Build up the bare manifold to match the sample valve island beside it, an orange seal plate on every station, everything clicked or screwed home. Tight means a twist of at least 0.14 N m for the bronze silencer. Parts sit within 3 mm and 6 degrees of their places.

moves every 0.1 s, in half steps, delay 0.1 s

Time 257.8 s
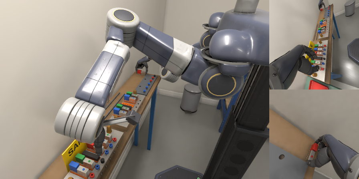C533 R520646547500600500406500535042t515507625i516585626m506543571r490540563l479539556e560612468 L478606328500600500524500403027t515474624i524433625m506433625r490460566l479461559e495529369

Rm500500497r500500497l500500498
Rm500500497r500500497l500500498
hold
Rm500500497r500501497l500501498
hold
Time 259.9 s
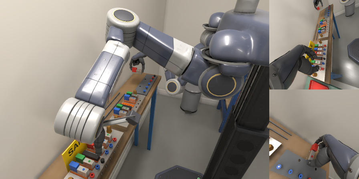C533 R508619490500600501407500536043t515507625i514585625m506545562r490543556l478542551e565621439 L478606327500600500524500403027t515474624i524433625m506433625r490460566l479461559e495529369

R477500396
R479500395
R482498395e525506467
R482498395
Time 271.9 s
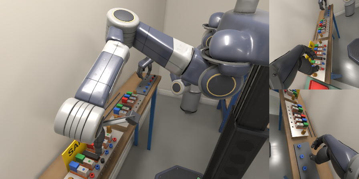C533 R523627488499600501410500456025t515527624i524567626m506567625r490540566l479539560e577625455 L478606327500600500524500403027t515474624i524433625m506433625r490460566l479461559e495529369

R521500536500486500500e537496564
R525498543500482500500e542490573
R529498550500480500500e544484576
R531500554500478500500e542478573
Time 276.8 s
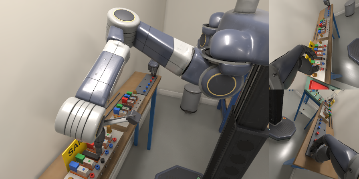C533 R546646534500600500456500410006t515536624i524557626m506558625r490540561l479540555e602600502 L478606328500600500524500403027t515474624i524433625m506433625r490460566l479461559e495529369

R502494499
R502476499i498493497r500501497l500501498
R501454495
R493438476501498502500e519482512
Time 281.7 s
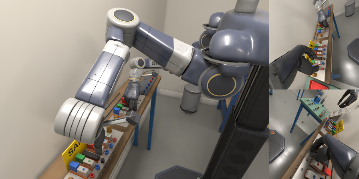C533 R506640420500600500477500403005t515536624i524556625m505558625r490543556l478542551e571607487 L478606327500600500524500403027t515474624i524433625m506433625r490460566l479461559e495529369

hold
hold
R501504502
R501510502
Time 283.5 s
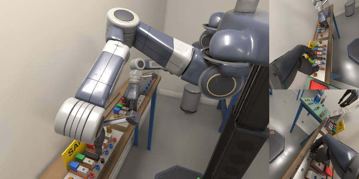C533 R506642420500600500477500403010t516533624i524558626m507560625r490543556l478542551e571608487 L478606327500600500524500403027t515474624i524433625m506433625r490460566l479461559e495529369

Rt500497500i500504500m500504500
R503500501t500498500i500505500m500502500r500498502l500499502
R503498501t500499500i500503500r500499504l500499503
R503482501t500495500i500506500m500504500r500498507l501498506
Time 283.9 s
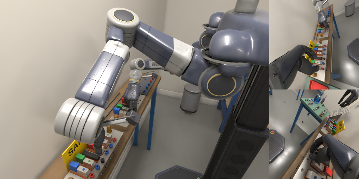C533 R506642420500600500477500403017t515531624i524563626m507564625r490542558l478541552e571608487 L478606327500600500524500403027t515474624i524433625m506433625r490460566l479461559e495529369

R504462502l500499504
R516462528r500500504
R533472562r500500502l500500502
R543486584r500500502e561502530
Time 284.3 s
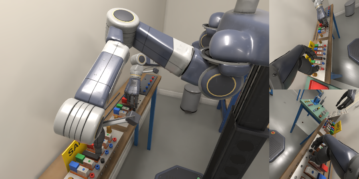C533 R509635426499600500477500403026t515526624i524568626m507567625r490541564l478540557e575607490 L478606327501600500524500403027t515474624i524433625m506433625r490460566l479461559e495529369

R546496593500502500500e568502526
R545500594r500500502l501500502e568502519
R544502593r500499501e563500514
R543502591501500497500e558498513
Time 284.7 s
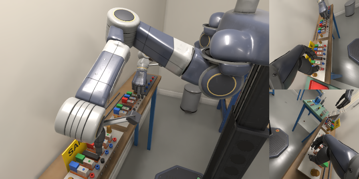C533 R519634450499600500476499403026t515526624i524568626m507567625r490540566l479540559e591607495 L478606328500600500524500403027t515474624i524433625m506433625r490460566l479461559e495529369

R539500593501502497500e553494511
R537500597e546490513
R533500599e538486515
R531498599502502499500l500499500e532482516
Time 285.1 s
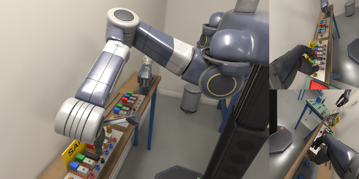C533 R526634468500600500475499403026t515526624i524568626m507567625r490540566l479540559e602606497 L478606328500600500524500403027t515474624i524433625m506433625r490460566l479461559e495529369

R531498599e528480516
R530498598e522478518
R529498599500502500500e515474519
R527498600e509472520
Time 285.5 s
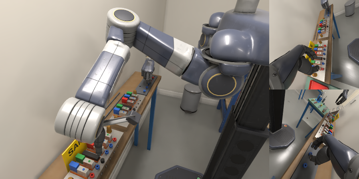C533 R532634490500600500474499404026t515526624i524568626m507567625r490540566l479539559e607601501 L478606328500600500524500403027t515474624i524433625m506433625r490460566l479461559e495529369

R526500598e503472521
R521510580502502499500e498478517
R513520559e495486512
R507526533
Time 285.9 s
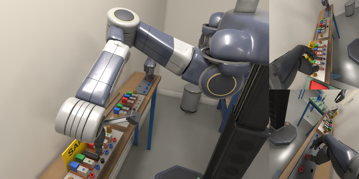C533 R537637509500600499472499404026t515526624i524568626m507567625r490540566l479539559e608597504 L478606328500600500524500403027t515474624i524433625m506433625r490460566l479461559e495529369

R503526510
R502516499
R502504496
hold
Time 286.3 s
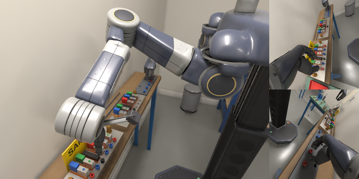C533 R537640510500600500473500404026t515526624i524568626m507567625r490540566l479539559e608597504 L478606328500600500524500403027t515474624i524433625m506433625r490460566l479461559e495529369

hold
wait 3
R500498496
hold
hold
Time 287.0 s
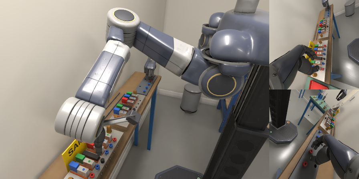C533 R537640510500600500473500404026t515526624i524568626m507567625r490540566l479539559e608597503 L478606328500600500524500403027t515474624i524433625m506433625r490460566l479461559e495529369

hold
R502510499
R501520497
R501520497
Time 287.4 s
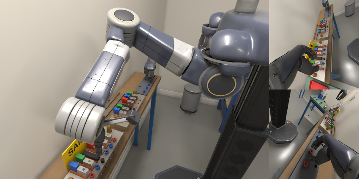C533 R537643510500600500473500404026t515526624i524568626m507567625r490540566l479539559e607598503 L478606328500600500524500403027t515474624i524433625m506433625r490460566l479461559e495529369

R500514500
R500506500
hold
hold
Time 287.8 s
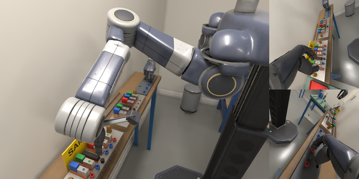C533 R536645510500600500473500404026t515526624i524568626m507567625r490540566l479539559e607599503 L478606328500600500524500403027t515474624i524433625m506433625r490460566l479461559e495529369

Rt500505500i500494500m500495500
hold
Rt500505500i500494500m500495500
Rt500504500i500494500m500495500
Rt500504500i500494500m500495500
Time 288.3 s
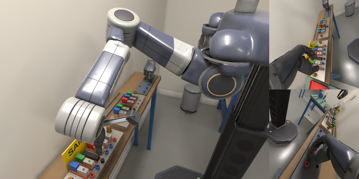C533 R536645510500600500473500404014t515532624i524561626m507561625r490540566l479539559e607599503 L478606328500600500524500403027t515474624i524433625m506433625r490460566l479461559e495529369

Rt500504500i500493499m500495500
Rt499500500i500498499m500495500
R502500499t500503499i499496499m500499499
Rt501509497i498495498m499497498r500500499l500501499
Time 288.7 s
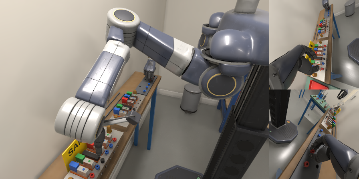C533 R536645510500600500473500404010t515532625i524557626m507558625r490540566l479539559e607599503 L478606328500600500524500403027t515474624i524433625m506433625r490460566l479461559e495529369

Rt501512496i498493498m499497498r500500497l501500497
Rt501511497l501500497
Rm500496498r500500497l501501497
Rr500500497l501500497
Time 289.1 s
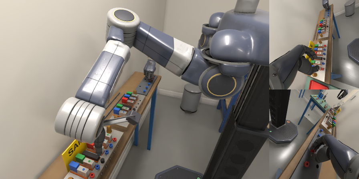C533 R536645510500600500473500404007t515535624i524558626m506558625r490540563l479539556e607599503 L478606328500600500524500403027t515474624i524433625m506433625r490460566l479461559e495529369

Rt500508498l500500498
Ri499492497r500500497l500500498
R502488499
R503466498r500501497l500501498
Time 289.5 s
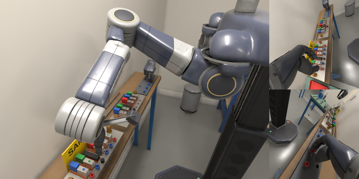C533 R536643510500600500472500404007t515534624i524556625m506557625r490540559l479540553e607599503 L478606328500600500524500403027t515474624i524433625m506433625r490460566l479461559e495529369

R500446488
R497436470t501509497i498495498l500501498e502480512
R489442444500498500500r499501499e507474517
R481464419500496500500e500488509
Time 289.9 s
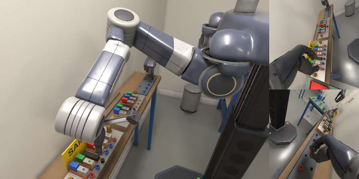C533 R535632504500600500473500404007t515535624i524557625m506557625r490541557l479541551e609595505 L478606328500600500524500403027t515474624i524433625m506433625r490460566l479461559e495529369

R477484403e488508495
R475496399498498501500i499494498r500502499l500501500e481520488
R474500402498496501500e475520489
R474498402500496500500e469518490
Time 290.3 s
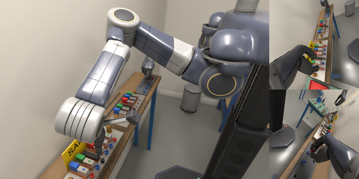C533 R528630480500600500476500403007t515535624i524557625m506557625r490543556l478542551e605598504 L478606328500600500524500403027t515474624i524433625m506433625r490460566l479461559e495529369

R473498400e465516490
R473500400498498501500e457514490
R471500401498496501500e451510491
R469498405500496500500e443514484
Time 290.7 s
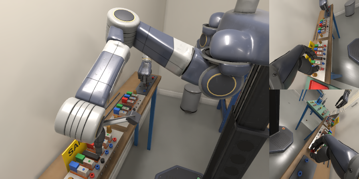C533 R523630460500600500478500402007t515535624i524557625m506557625r490543556l478542551e596600502 L478606328500600500524500403027t515474624i524433625m506433625r490460566l479461559e495529369

R466498404500496500500
R463500403
R463500403499498503500t500509497m500496498
R463498406499496503500t500511497i498493498m500495498
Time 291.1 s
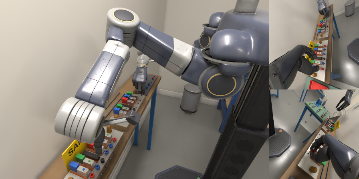C533 R514630439500600500480501402007t515535624i524557625m506557625r490543556l478542551e581602497 L478606328500600500524500403027t515474624i524433625m506433625r490460566l479461559e495529369

R462498409t500512496i498492497
R461498407498498501500t500513496m500494498e421486471
R458500406498496501500t501513496e421482467
R461500407e425484458
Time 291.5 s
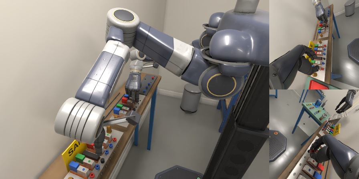C533 R505630418501600500483500401006t515535624i524556625m506557625r490543556l478542551e564600490 L478606328500600500524500403027t515474624i524433625m506433625r490460566l479461559e495529369

R468508419501498502500i498493498m499494497e439490457
R475522440e460498463
R485528465e482504476
R497528486
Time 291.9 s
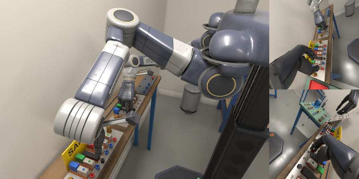C533 R499634404501600501484501401006t515536624i524557626m506557625r490543556l478542551e554599482 L478606327500600500524500403027t515474624i524433625m506433625r490460566l479461559e495529369

R503520498t501510497m500495498
R504508502t500508498i499494498m500496498
hold
hold
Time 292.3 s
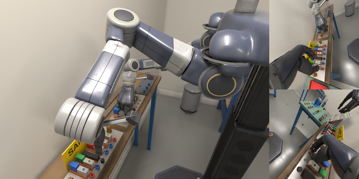C533 R499637404500600500484500401007t515535624i524556626m506557625r490543556l478542551e555600482 L478606327500600500524500403027t515474624i524433625m506433625r490460566l479461559e495529369

Rt500509497
hold
hold
hold
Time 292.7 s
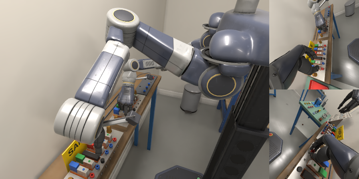C533 R499637404500600500484500401007t515535624i524556626m506557625r490543556l478542551e555600482 L478606327500600500524500403027t515474624i524433625m506433625r490460566l479461559e495529369

hold
hold
R504500502
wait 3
R503500501502500496500
